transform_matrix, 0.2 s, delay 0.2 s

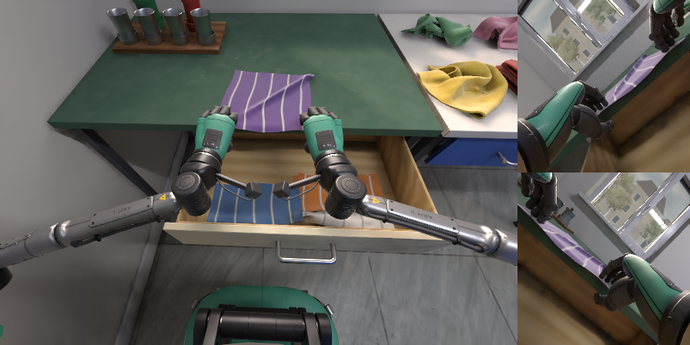R 552 -99 776, 71 0 -70, 69 17 70, 31, tips 15 24 124, 21 70 125, 4 70 126, -12 71 122, -28 72 109. L 550 92 776, 71 0 -70, -69 17 -70, 31, tips 15 -24 124, 21 -70 125, 4 -70 125, -12 -70 122, -28 -73 109. Base. Camera 198 3 1152, 52 3 -85, 4 -100 -1
right matrix: -0.117 0.694 0.710 0.552 0.985 0.171 -0.005 -0.099 -0.125 0.699 -0.704 0.776; gripper: 0.031; thumb: 0.015 0.024 0.124; index: 0.021 0.070 0.125; middle: 0.004 0.070 0.126; ring: -0.012 0.071 0.122; little: -0.028 0.072 0.109
left matrix: -0.121 -0.690 0.713 0.550 -0.985 0.171 -0.002 0.092 -0.121 -0.703 -0.701 0.776; gripper: 0.031; thumb: 0.015 -0.024 0.124; index: 0.021 -0.070 0.125; middle: 0.004 -0.070 0.125; ring: -0.012 -0.070 0.122; little: -0.028 -0.073 0.109
base: 0.000 0.000 0.000

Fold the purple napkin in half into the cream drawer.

right matrix: -0.120 0.698 0.706 0.553 0.985 0.174 -0.004 -0.098 -0.126 0.695 -0.708 0.775; gripper: 0.019; thumb: 0.015 0.031 0.123; index: 0.021 0.064 0.125; middle: 0.004 0.068 0.125; ring: -0.012 0.063 0.122; little: -0.028 0.065 0.109
left matrix: -0.124 -0.696 0.707 0.551 -0.985 0.174 -0.002 0.092 -0.122 -0.697 -0.707 0.775; gripper: 0.029; thumb: 0.015 -0.026 0.124; index: 0.021 -0.071 0.125; middle: 0.004 -0.069 0.125; ring: -0.012 -0.067 0.122; little: -0.028 -0.069 0.109
